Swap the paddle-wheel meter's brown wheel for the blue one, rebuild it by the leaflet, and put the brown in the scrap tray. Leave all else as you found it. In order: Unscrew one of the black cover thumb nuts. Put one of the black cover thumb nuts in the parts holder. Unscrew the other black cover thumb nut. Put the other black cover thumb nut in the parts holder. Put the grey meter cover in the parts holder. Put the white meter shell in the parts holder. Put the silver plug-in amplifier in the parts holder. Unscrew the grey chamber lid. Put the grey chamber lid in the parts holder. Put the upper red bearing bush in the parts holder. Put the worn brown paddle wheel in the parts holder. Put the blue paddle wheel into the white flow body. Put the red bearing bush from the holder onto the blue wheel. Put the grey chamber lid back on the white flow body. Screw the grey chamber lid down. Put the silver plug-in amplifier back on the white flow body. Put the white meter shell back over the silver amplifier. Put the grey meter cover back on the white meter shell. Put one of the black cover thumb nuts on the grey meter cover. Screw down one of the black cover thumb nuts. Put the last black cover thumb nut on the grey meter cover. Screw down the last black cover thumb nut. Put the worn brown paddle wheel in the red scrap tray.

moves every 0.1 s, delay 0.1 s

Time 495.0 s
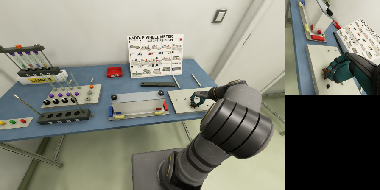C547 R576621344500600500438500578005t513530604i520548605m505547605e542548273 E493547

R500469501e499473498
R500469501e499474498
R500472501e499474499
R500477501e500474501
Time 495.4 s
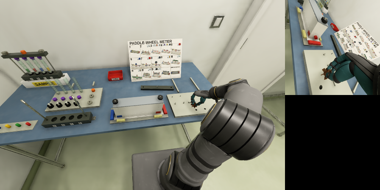C547 R575619344500600500438500578005t513530604i520548605m505547605e542549273 E493547

R500485501e501478502
hold
hold
hold
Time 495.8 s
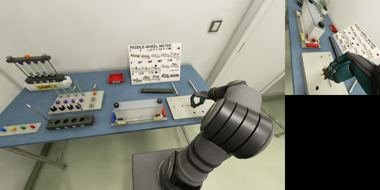C547 R575621344500600500438500578005t513530604i520548605m505547605e542548273 E493547

hold
hold
R496499503
R490499507500501500500
R482499512
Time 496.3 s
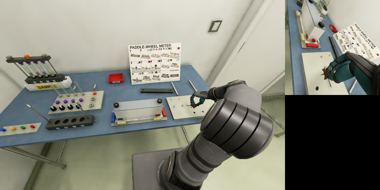C547 R574621345500600500438500579005t513530604i520548605m505547605e542548273 E493547

R475500517501502500500
R467500523501502500500
R460499528501503501500
R453499532501504501500
